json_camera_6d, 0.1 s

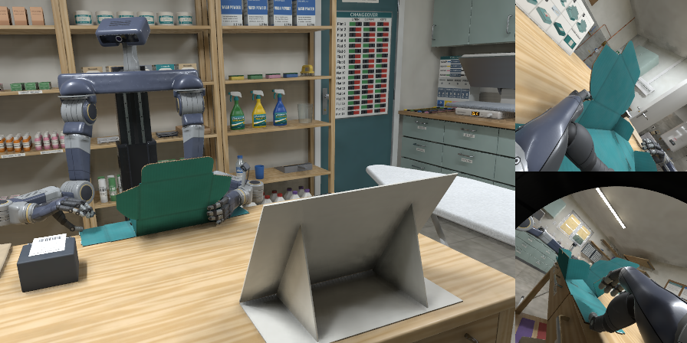R -539 157 1294, 78 59 18, 62 -77 -14, 47, tips 16 22 124, 21 84 125, 4 84 125, -12 85 122, -28 87 109. L -182 100 1364, -97 8 -25, -26 -23 94, 96, tips 15 36 106, 21 -130 107, 4 -131 108, -12 -130 104, -31 -127 81. Base. Camera 1347, -3 -97 -25
{"right": {"position": [-0.539, 0.157, 1.294], "rotation": [-0.060, -0.224, 0.973, 0.619, -0.773, -0.140], "gripper": 0.047, "thumb": [0.016, 0.022, 0.124], "index": [0.021, 0.084, 0.125], "middle": [0.004, 0.084, 0.125], "ring": [-0.012, 0.085, 0.122], "little": [-0.028, 0.087, 0.109]}, "left": {"position": [-0.182, 0.100, 1.364], "rotation": [-0.018, -0.970, -0.243, -0.261, -0.230, 0.938], "gripper": 0.096, "thumb": [0.015, 0.036, 0.106], "index": [0.021, -0.130, 0.107], "middle": [0.004, -0.131, 0.108], "ring": [-0.012, -0.130, 0.104], "little": [-0.031, -0.127, 0.081]}, "base": [0.000, 0.000, 0.000]}

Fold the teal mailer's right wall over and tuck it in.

{"right": {"position": [-0.535, 0.133, 1.289], "rotation": [-0.052, -0.244, 0.968, 0.622, -0.766, -0.160], "gripper": 0.091, "thumb": [0.012, -0.021, 0.118], "index": [0.021, 0.084, 0.125], "middle": [0.004, 0.084, 0.125], "ring": [-0.012, 0.085, 0.122], "little": [-0.027, 0.087, 0.110]}, "left": {"position": [-0.184, 0.110, 1.366], "rotation": [0.039, -0.963, -0.267, -0.265, -0.267, 0.926], "gripper": 0.096, "thumb": [0.016, 0.036, 0.107], "index": [0.021, -0.128, 0.108], "middle": [0.004, -0.131, 0.108], "ring": [-0.012, -0.130, 0.104], "little": [-0.032, -0.128, 0.079]}, "base": [0.000, 0.000, 0.001]}
